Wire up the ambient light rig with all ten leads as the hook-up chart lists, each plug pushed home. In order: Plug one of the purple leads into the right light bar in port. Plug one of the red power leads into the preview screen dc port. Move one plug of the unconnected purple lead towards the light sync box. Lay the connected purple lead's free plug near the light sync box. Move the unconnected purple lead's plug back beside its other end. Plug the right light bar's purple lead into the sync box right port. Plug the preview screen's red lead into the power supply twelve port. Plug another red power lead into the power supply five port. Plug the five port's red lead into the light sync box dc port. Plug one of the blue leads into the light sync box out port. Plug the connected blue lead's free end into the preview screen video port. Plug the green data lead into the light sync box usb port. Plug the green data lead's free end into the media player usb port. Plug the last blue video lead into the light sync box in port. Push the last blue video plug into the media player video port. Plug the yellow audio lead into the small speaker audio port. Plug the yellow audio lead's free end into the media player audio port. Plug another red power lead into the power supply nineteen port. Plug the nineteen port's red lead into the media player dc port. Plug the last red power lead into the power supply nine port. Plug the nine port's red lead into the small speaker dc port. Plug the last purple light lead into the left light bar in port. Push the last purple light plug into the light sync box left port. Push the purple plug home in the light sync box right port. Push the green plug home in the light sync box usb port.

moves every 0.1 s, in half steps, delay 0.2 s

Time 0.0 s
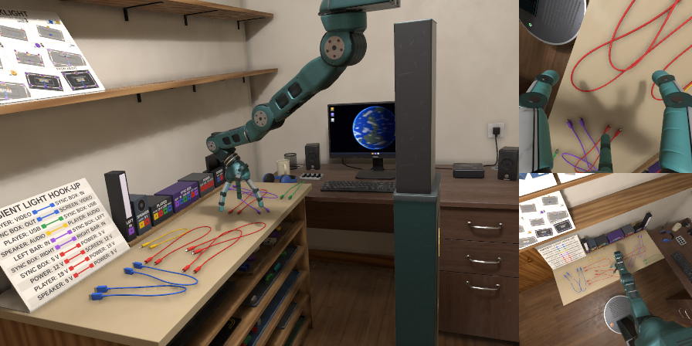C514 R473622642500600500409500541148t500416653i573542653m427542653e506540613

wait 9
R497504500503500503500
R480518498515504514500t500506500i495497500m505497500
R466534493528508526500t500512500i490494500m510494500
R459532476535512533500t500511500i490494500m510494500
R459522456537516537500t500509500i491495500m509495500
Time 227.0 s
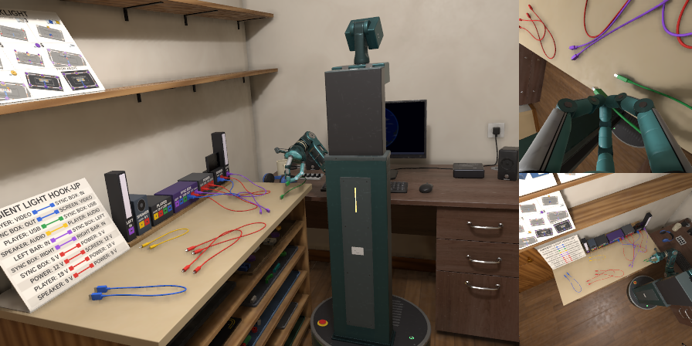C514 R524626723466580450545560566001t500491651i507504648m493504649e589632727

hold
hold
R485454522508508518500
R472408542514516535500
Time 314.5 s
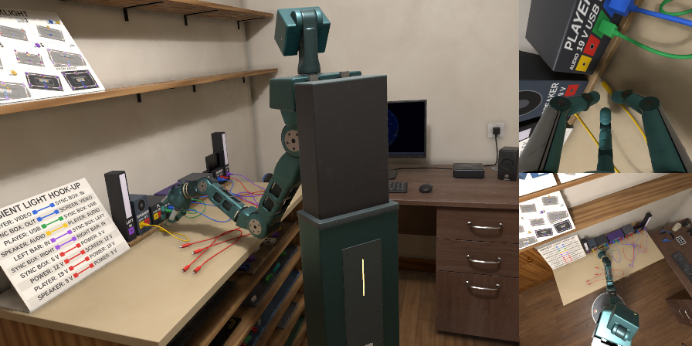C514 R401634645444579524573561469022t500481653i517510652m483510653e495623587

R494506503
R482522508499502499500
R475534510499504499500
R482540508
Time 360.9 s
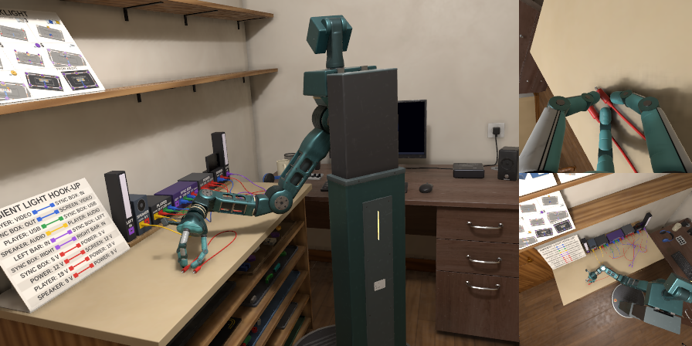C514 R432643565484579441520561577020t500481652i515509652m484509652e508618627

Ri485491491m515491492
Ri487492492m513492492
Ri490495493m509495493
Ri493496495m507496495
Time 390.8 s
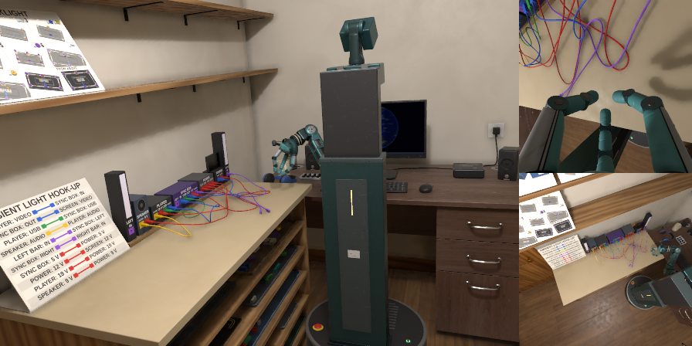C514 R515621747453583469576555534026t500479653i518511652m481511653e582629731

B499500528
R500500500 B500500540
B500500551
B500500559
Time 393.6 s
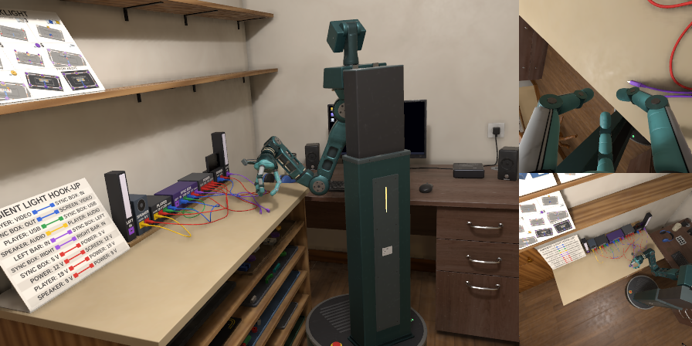C514 R497624674489583446534555577046t500468653i527515652m473515653e556630710

R513510495498498496500
hold
R500500500500500500500
hold
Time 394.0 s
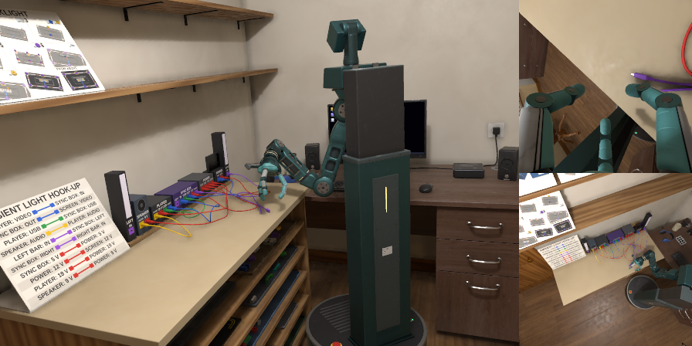C514 R501627673492583445535554576071t500456653i538522653m462522653e560632709

R500504500
R501524496
R500546494
R498550496
R499540499
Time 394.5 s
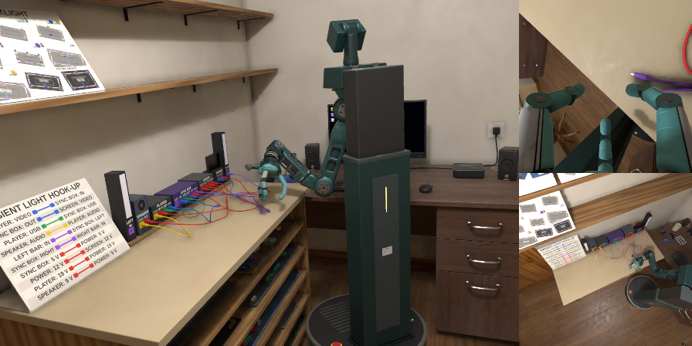C514 R501629672493583445535554576072t500456653i538522653m462522653e562632708

R499522501
R497508500
R489502500
R479500499
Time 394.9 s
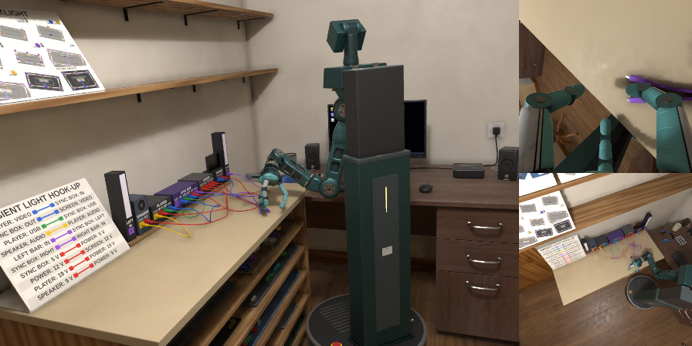C514 R501637672493583445535554576072t500456653i538522653m462522653e566634707

R476498500
R476500500
R480504498
R487506493
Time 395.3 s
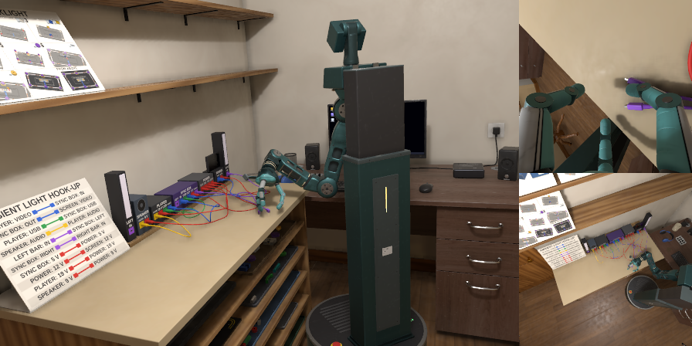C514 R497637672493583445535554576072t500456653i538522653m462522653e563633708

R491504481
R490500464i502501500
R488500457
R488498459
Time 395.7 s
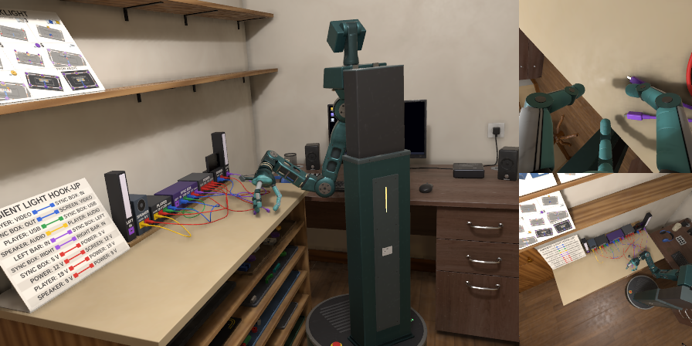C514 R494638670493583445535554576071t500456653i537522653m462522653e561632707

R492498476
R495494490
R499484499
R497476506i499500500
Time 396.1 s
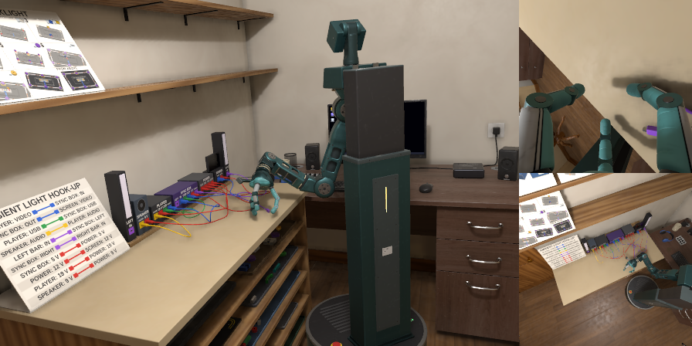C514 R491638662493583445535554577072t500456653i539522653m462522653e559632705

R494480524499500507500
R492490544498498511500
R492496556498498514500
R491496557499498513500
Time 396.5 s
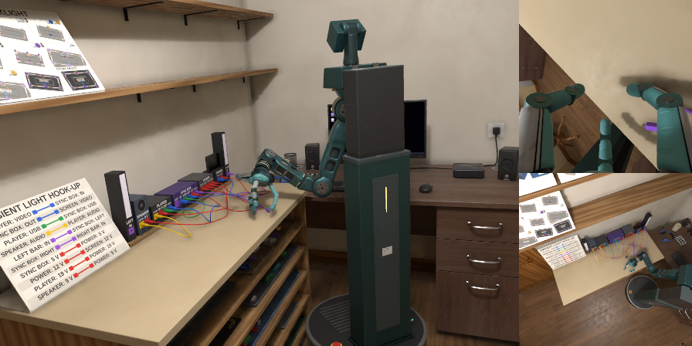C514 R490634664491583445534555576072t500456653i539522653m462522653e558631706

R490496556499498513500
R489496550498496511500
R494498530499498507500
R498500511
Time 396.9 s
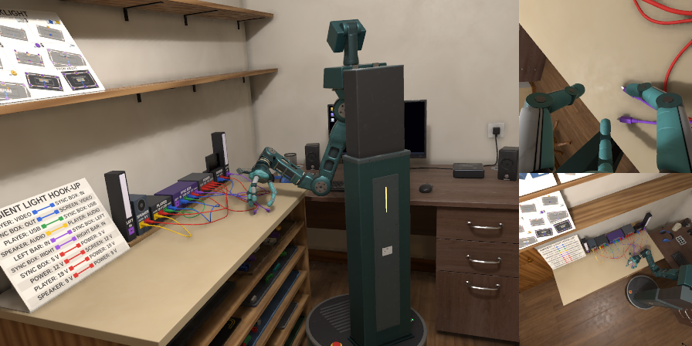C514 R488633676483581443527559576072t500456653i538522653m462522653e558631710

R500500500
hold
Rt500511500i492495500m509495500
Rt500511503i490494501m510494501
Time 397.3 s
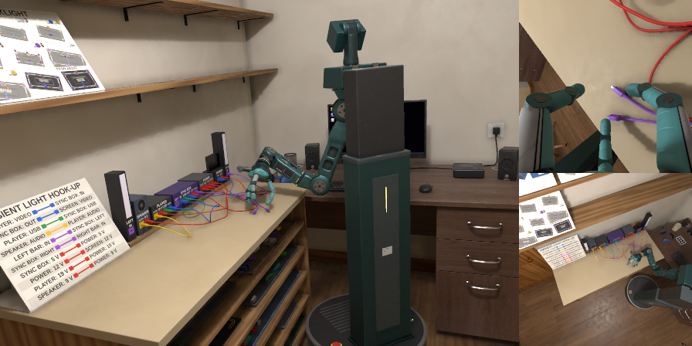C514 R487633680481580443525560576072t500456653i538522653m462522653e558631711

Rt500511503i490494501m510494501
Rt500513501i490494500m510494500
Rt500517499i489494499m511494499
Rt500518497i491495499
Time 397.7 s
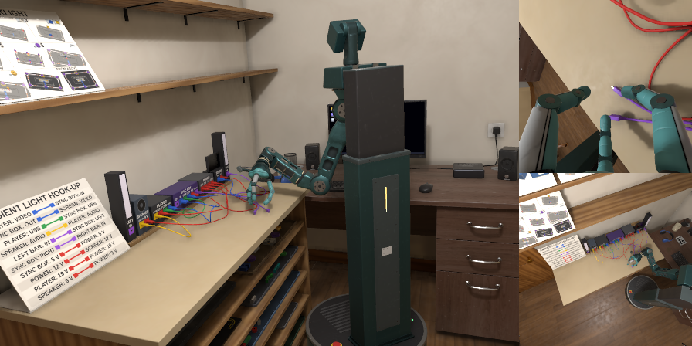C514 R487633680481580443525560576052t500466655i530517653m470517654e558631711

hold
hold
Rt500502499
Rt500501500
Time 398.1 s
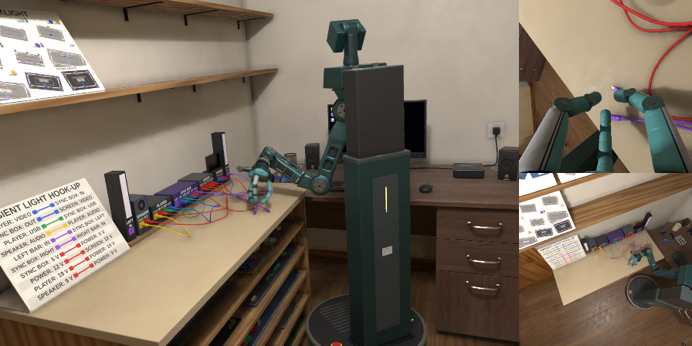C514 R487633680481580443525560576024t500485653i520511653m480511653e558631711

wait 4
R500500503
hold
hold
hold
R489518509500488500500
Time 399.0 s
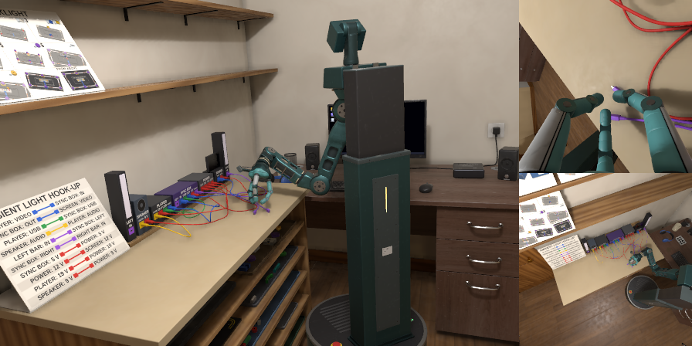C514 R487633680481580443525560576021t500488653i519511652m481511652e557631712

R480536519500476500500
R481542518500474500500
R488540513500480500500
R496528507500488500500
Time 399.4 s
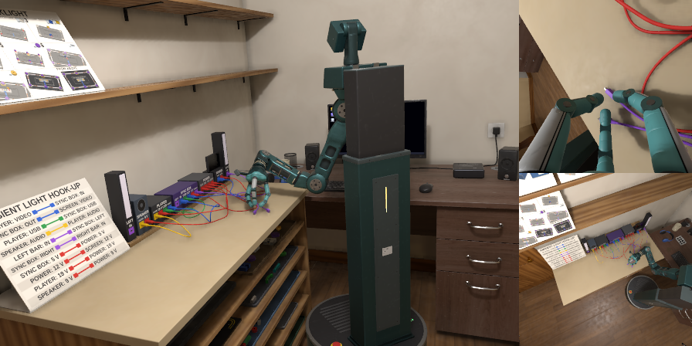C514 R485638682488580441516560578021t500488653i519511652m481511652e554629713

R501514501
R501506499
hold
R497502500
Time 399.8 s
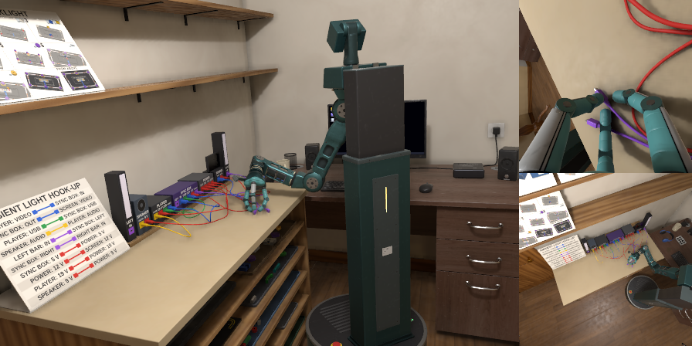C514 R484643683492579440510561579020t500488653i519511652m482511652e550627714

R492500500i501500501m499501501
R487502502m498501502
R487504502i502501502m498501502
R486508503m497501502
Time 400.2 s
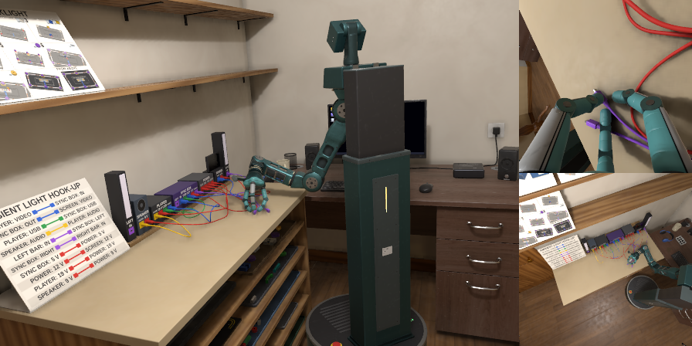C514 R483643684492580440510561579020t500488653i518511652m482511652e550627714

R485510502
R487512502i502501500m499501500
R490512502i503502500
R496508502i505503500m497502500
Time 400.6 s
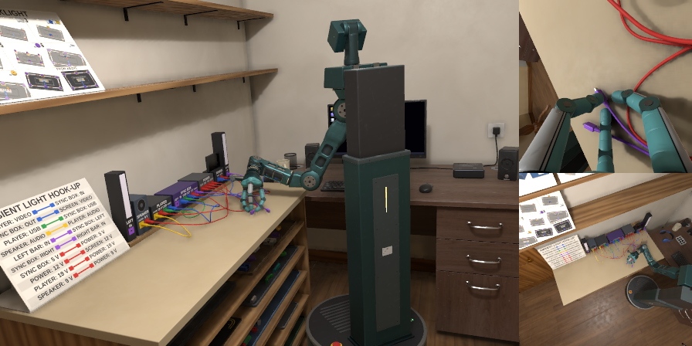C514 R481643684493579440510561579019t500488653i517510653m482510653e547626715

R501504499i508505501m494503501
R507504498i510506502m492505502
R511504497i511506504m490506504
R508506497
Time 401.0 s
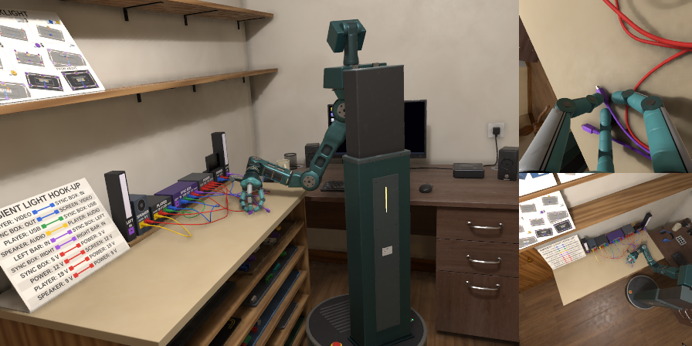C514 R480643684492580440510561579019t500488653i518510651m483510651e547626715

R506510500
R503512500i496497501m502499501
Ri493496501m503498501
Ri492496501m504497501
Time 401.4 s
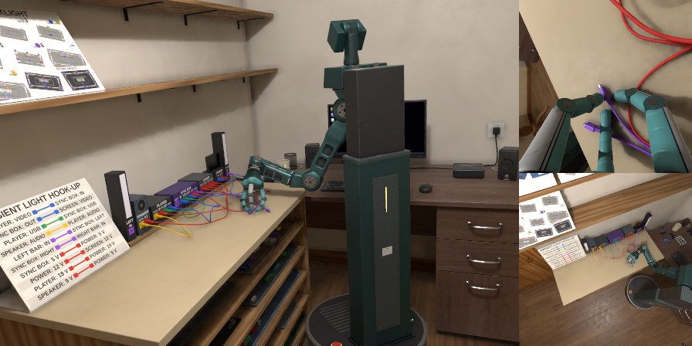C514 R481643684492579440509561579024t500488653i521512652m480512652e548626715

Ri494496501
Ri499500501m499501502
R500500497i505503501m494504502
R500492497504504498500
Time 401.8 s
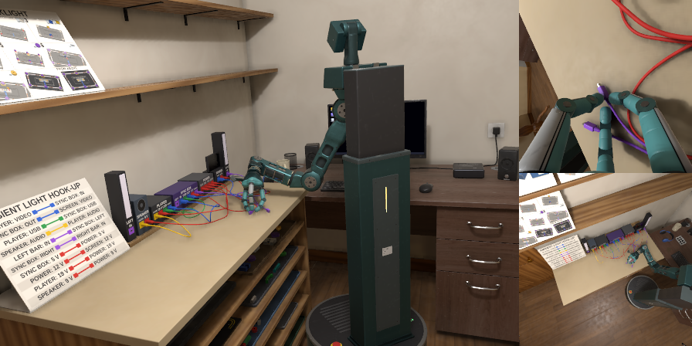C514 R481643684492580440510561579012t500488653i512507653m486508652e548626715

R497490497517516496500i508505500m494503501
R497490497530528495500i504502499m496502499
R503500500499498501500m500500499
Ri499500500
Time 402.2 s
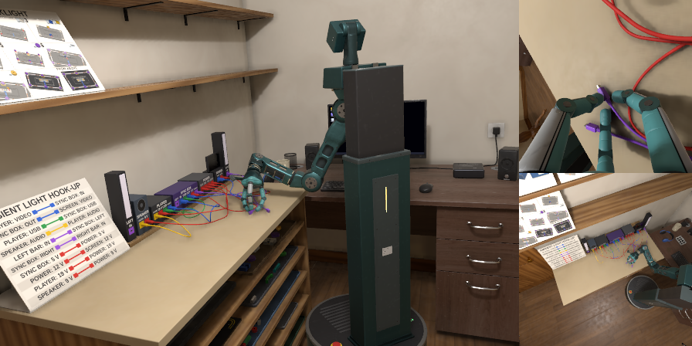C514 R481642684490585448518553583021t500488653i519511653m480511653e549627714

R499502504492494500500m501499500
hold
hold
R498496496510510498500
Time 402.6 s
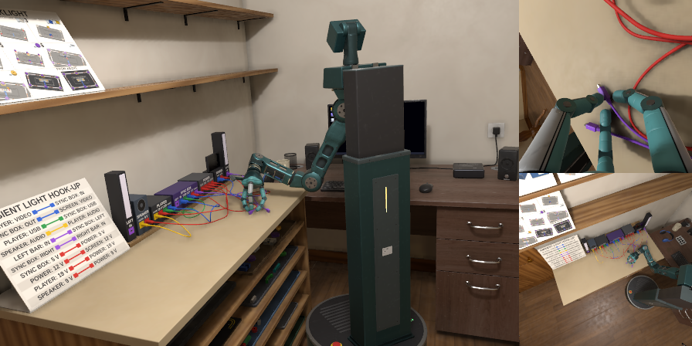C514 R481642684491583445514556581021t500488653i519511653m481511652e549627714

R497494494521522498500
R497494494532528492500
R500494494538526489500
R498500496525516493500
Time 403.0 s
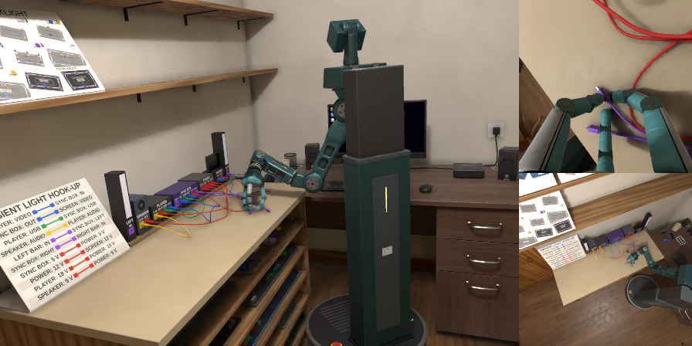C514 R481642683487588455524547585021t500488653i519511653m481511652e550627712

R499506499
R500506500
R503504500
R507502498
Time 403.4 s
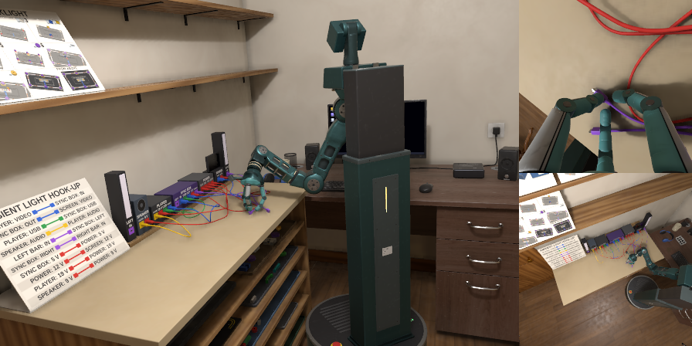C514 R480642683488595470535533588021t500488653i519511653m481511652e550627709

R511500494t500501499
R514500491
R512500492t500502499
R511500494t500501500
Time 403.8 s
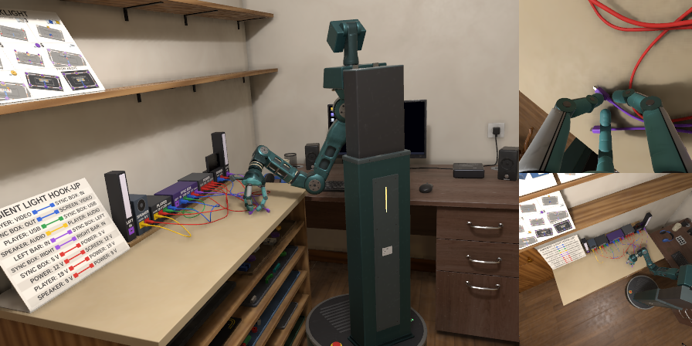C514 R482642682488594470534533588020t500488652i519511653m481511652e551628708

R510502495t500500501
R508502497t500499501
R506502497
R503496500
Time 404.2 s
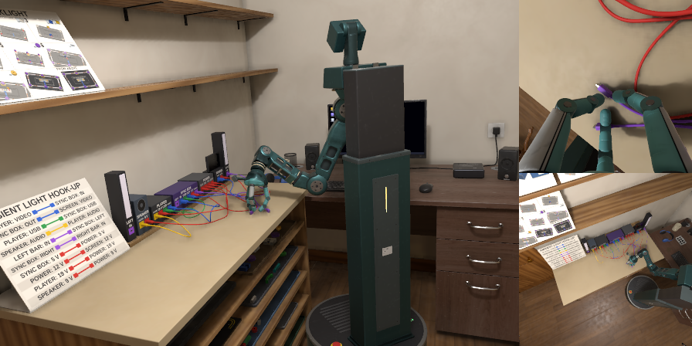C514 R484642681488594470534533588020t500489652i519511653m481511652e553629708

R499490501497500500500
R496494504485492505500
R496504507471484508500
R495508509465480509500
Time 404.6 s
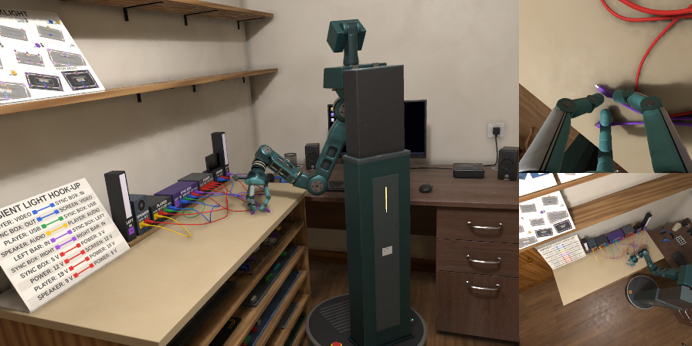C514 R485641681487594467533535588020t500488653i519511653m481511652e553629708

R495508509466480510500
R495510506476486508500
R497512503487492505500
R500510500
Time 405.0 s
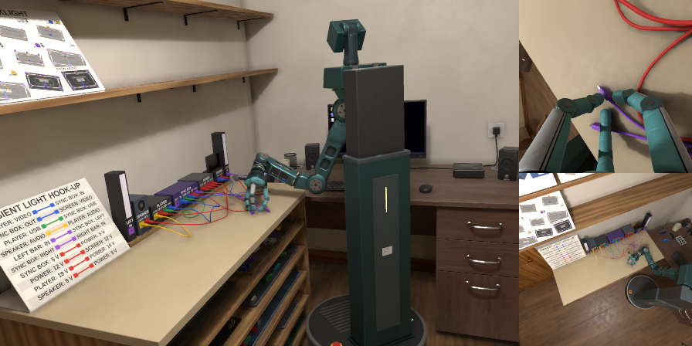C514 R484642682487582444518557580020t500488653i519511653m481511652e554629712

R500508500499500499500i502501500
Ri503502501m499501502
Ri504502501m498501502
Ri492496501m508496501
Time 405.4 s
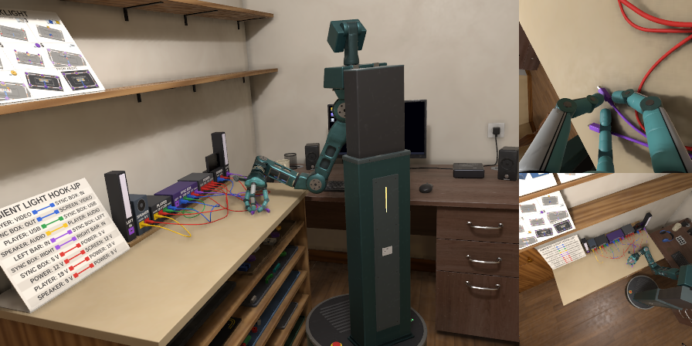C514 R483643682488579440516561578019t500488653i518510652m482510652e553629713

Ri487492495m516491491
Rm514492491
Rm510494492
Ri494497497m507496495
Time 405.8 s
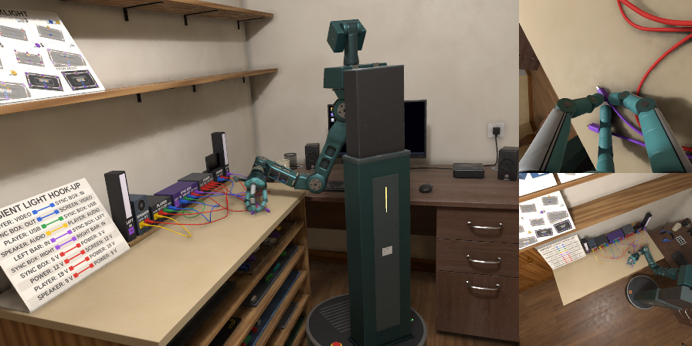C514 R483643682488580441516561578005t500488653i510506651m492504649e553629713

Rt500500499m509495494
hold
hold
Rt500501499
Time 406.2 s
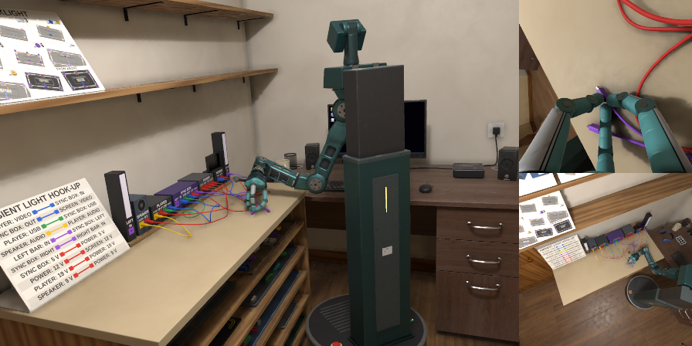C514 R483644682488580441516561578005t500487652i510506650m493504647e554629713

Rt500502500
hold
hold
Rt500500501
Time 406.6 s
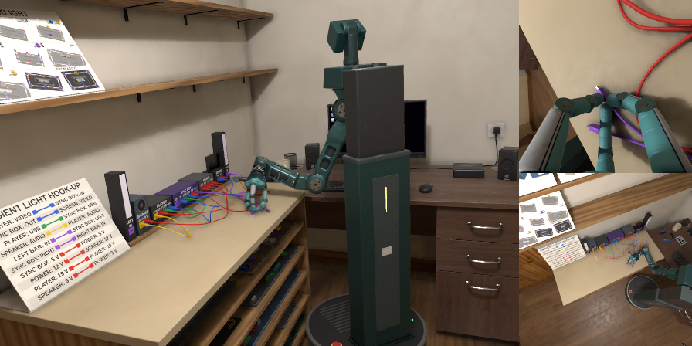C514 R483644682488580441516560578004t500488652i510506650m493504647e554629713

R500500500
R500492500
R500480500t500501500
R500456500t500501499
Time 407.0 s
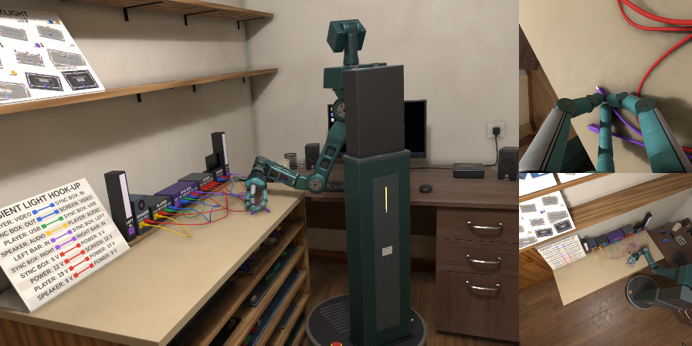C514 R483643682488580441516560578004t500488653i510506650m493504647e554629713

R501440501t500501498
R501456501
hold
Rt500500501
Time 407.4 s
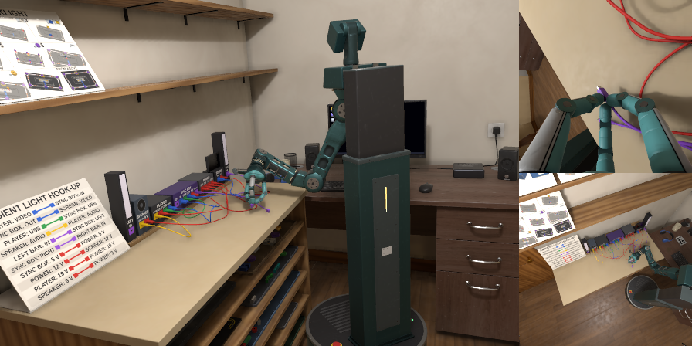C514 R483634682488580441516560578004t500488652i510506650m493504647e551628714

Rt500499502
Ri490494495m510494495
Rt500500502i485491490m514492489
Rt500500501
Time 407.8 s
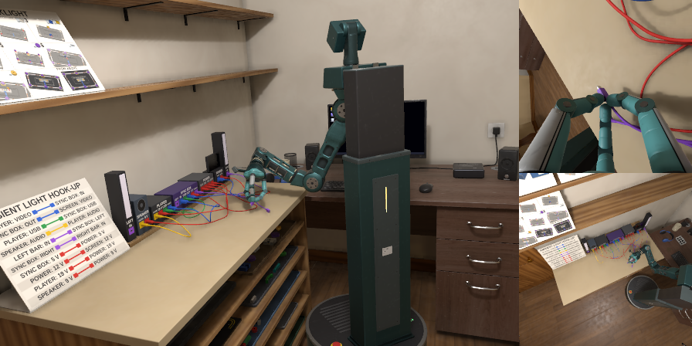C514 R484633682488580441516560578004t500488653i510506650m493504647e550627714

Rt500501499i487492490
Rt500501497i488493491
Rt500502496m515491488
Rt500502496i488493492
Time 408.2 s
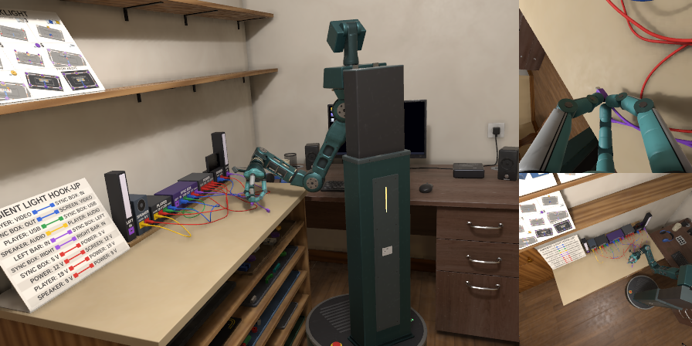C514 R484633682488580441516560578004t500487654i508505649m493504648e550627714

hold
hold
Rt500499504
Rt500500505
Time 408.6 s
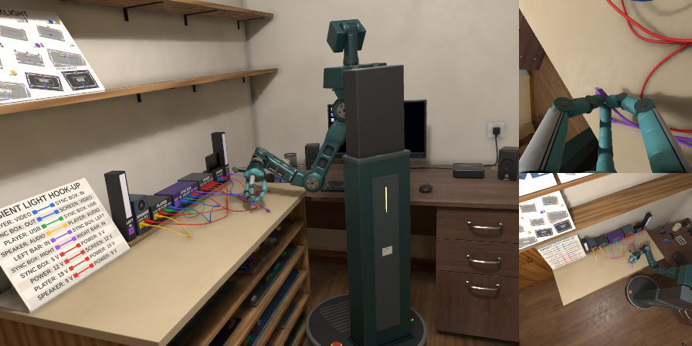C514 R484633682488580441516560578002t500489649i508505649m493504648e550627714

Rt500503504
Rt500501503
Rt500500501
Rt500499498
